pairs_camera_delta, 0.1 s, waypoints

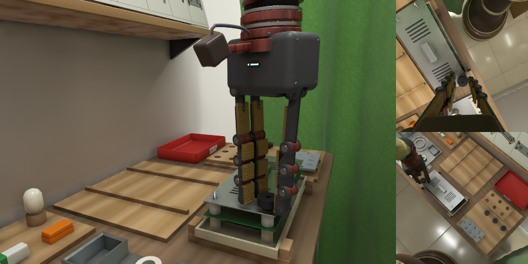R 85 71 344, 4 97 23, 59 16 -79, 33. Camera 1056, -3 -97 -22

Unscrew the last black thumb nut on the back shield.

position x=+1 y=+1 z=-1 rotation rx=+0.0 ry=-0.2 rz=+0.0 grip=-11
